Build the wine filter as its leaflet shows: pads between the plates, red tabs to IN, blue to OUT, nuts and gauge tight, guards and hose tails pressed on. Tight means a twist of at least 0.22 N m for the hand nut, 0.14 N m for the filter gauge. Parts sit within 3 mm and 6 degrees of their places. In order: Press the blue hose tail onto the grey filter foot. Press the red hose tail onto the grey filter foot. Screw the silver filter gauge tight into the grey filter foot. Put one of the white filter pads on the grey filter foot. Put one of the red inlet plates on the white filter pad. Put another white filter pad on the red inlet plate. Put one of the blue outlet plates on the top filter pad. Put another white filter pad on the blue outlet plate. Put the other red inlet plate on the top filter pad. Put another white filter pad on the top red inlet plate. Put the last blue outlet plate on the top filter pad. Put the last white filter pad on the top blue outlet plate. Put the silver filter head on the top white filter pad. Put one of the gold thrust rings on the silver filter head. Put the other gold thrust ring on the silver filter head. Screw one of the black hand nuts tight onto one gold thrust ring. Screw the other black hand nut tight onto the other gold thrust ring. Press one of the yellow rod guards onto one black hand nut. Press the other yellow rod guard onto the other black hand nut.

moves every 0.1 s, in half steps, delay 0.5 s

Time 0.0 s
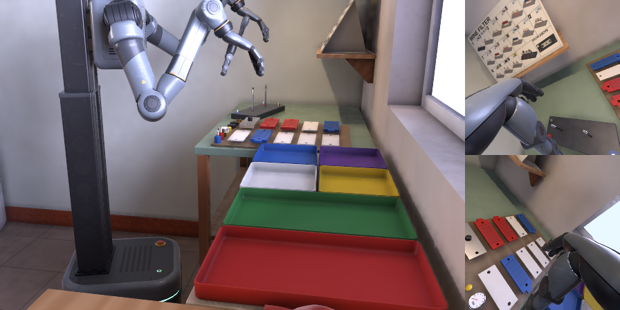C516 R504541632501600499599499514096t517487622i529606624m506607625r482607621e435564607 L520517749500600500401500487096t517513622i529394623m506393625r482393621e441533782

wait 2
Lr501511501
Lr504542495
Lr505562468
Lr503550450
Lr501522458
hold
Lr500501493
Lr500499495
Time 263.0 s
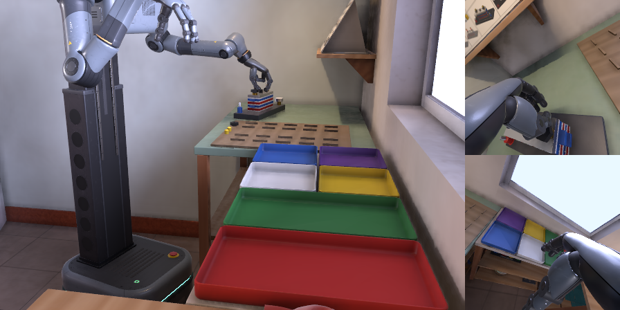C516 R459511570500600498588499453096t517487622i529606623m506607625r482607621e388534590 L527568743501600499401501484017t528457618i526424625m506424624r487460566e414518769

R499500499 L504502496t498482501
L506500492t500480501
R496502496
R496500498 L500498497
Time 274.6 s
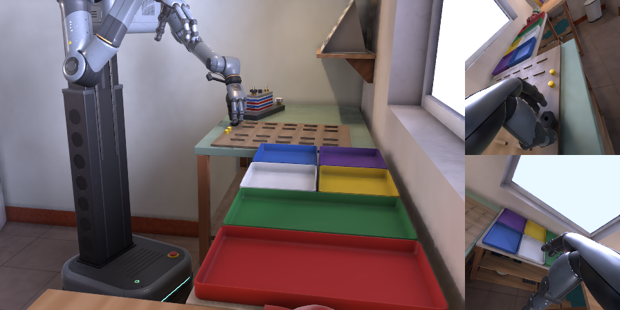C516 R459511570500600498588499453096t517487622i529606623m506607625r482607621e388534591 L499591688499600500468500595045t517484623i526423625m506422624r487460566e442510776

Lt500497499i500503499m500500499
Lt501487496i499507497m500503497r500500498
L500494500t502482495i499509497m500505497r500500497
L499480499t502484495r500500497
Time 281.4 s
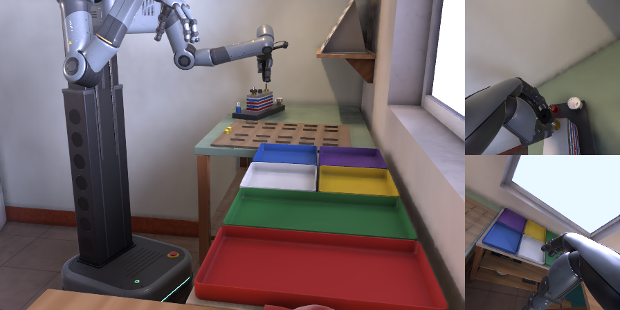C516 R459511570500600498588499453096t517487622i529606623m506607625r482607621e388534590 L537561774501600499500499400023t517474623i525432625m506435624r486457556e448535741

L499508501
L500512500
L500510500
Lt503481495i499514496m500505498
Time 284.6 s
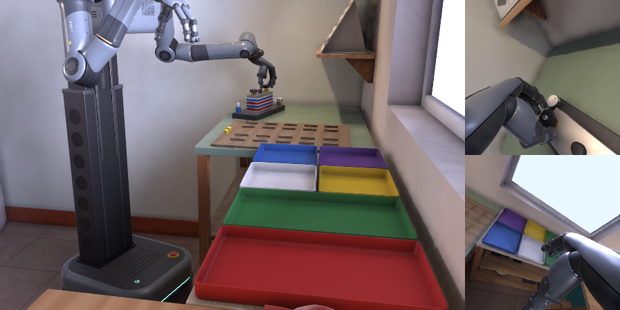C516 R459511570500600498588499453096t517487622i529606623m506607625r482607621e388534591 L537568776500600499423500436037t518482624i526427625m506430624r486457556e426528759

L536498466t506492499
R502502496 L521500450t508496500
L493502449t507503501e493508490
L471504461t504508502e473506495
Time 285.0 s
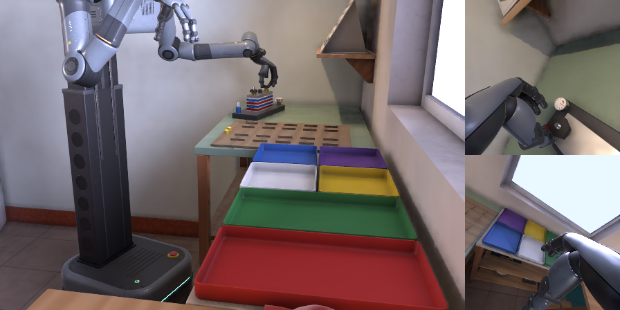C516 R459511571501600498589499454096t517487622i529606623m506607625r482607621e388534591 L542569782500600500423499436038t513483623i526427625m506430624r486457556e431527761

L458504488t501510502
L456502512t499507502
L467502532t497507501
R503498503 L483502546t495504501
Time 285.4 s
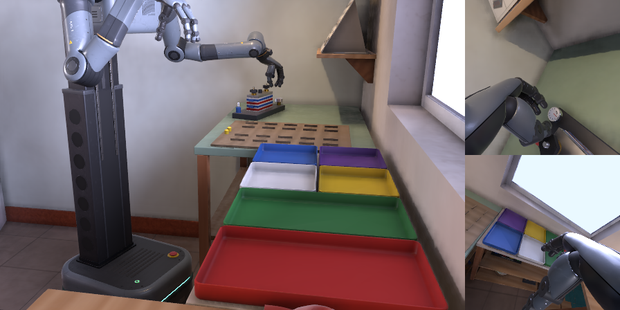C516 R460511570500600498588499453096t517487622i529606623m506607625r482607621e388534591 L546568774500600499423500436025t520470621i526427625m506430624r486457556e435528759

L507502545t494499500
L529502536t495495499
L545500512t497492499
R503502500 L550500488t500490499
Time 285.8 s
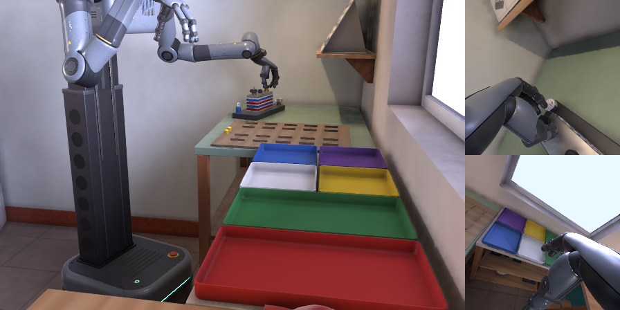C516 R459511570500600498588499453096t517487622i529606623m506607625r482607621e388534590 L539568774500600499423500436038t523483624i526427625m506430624r486457556e428528759

L538498467t504490499
R499502496 L521500450t508493500
R497502494 L496502446
L473506454t506508502
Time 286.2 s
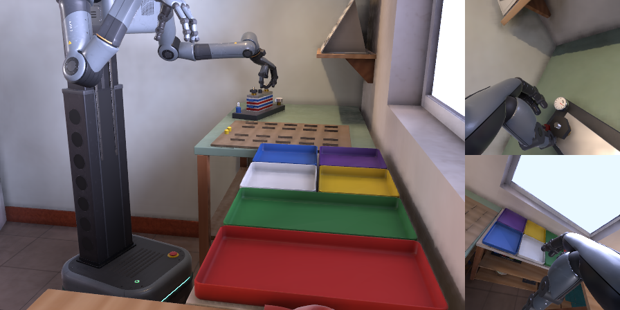C516 R459511571500600498589499454096t517487622i529606623m506607625r482607621e389534590 L542569782500600499423499436041t513486623i526427625m506430624r486457556e431527761

L454506480t503511502e458502499
R497498503 L448504503t501512502e452496507
L466500510t500508501
R504498504 L486502508t498504500m500499500r500500501
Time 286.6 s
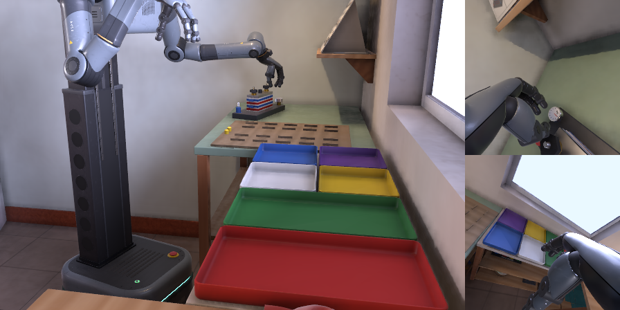C516 R460511571500600498589499454096t517487622i529606623m506607625r482607621e388534591 L547568774500600499423500436023t517468621i526427625m506430624r486457556e435529759

R506500500 Lt497500500m500498500r500501505
L503500497t497498500m500497500
Lr500501505
R496500498 Lr500501505
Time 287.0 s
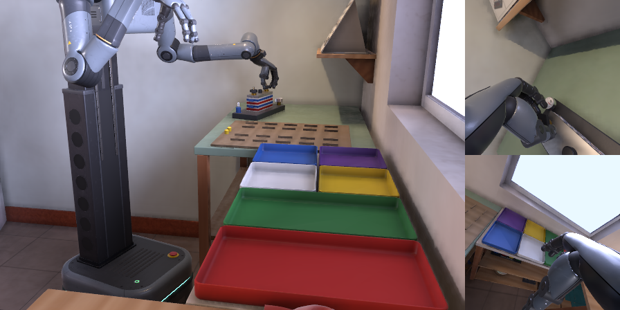C516 R459511571500600498588499453096t517487622i529606623m506607625r482607621e388534591 L537569773500600500423500436036t521481624i526427625m506430624r486457556e427529759

L500500511r500501504
L502500531m500500501r500501503
L510500543t499499500
R501500501 L522500540
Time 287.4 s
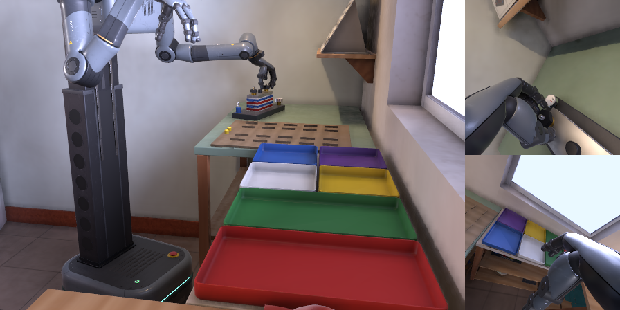C516 R460511570500600498588499453096t517487622i529606623m506607625r482607621e388534590 L538569773500600500423500436037t518480623i526427625m506428624r487458561e427529759

L535500525t500493500
L544500502t502491500
L542500480t505490500
L531500457t508492500
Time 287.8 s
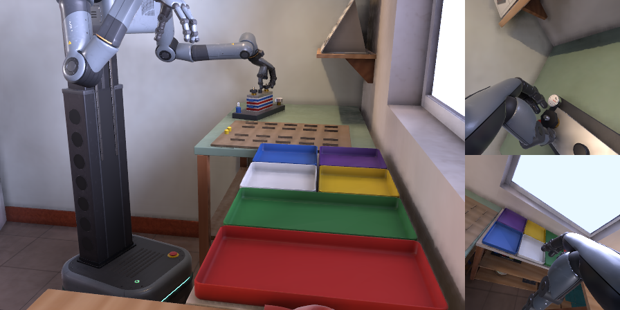C516 R459511570500600498589499453096t517487622i529606623m506607625r482607621e388534590 L538569778500600499423500436042t516485624i526427625m506427625r487460566e427528760

R500502494 L511502445t509499500
L483504450t507506501
L462504472t503510502
L453502500t499509501e457498505
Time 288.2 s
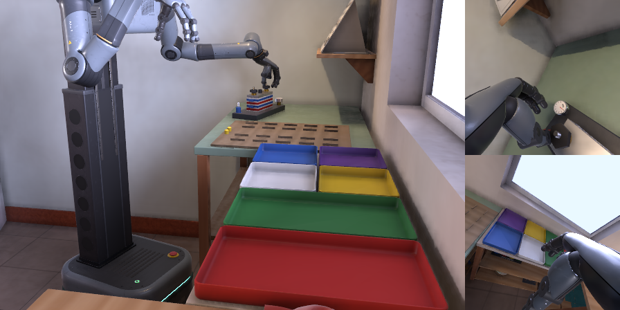C516 R459511571501600498589499454096t517487622i529606623m506607625r482607621e388534591 L545569781500600500423500436033t511476623i526427625m506427625r487460566e434527761

R500498506 L461500523t497506501e464492512
R504498504 L476502542t494505500e478490515
L497502547e498490516
R503500503 L520500544t494496499
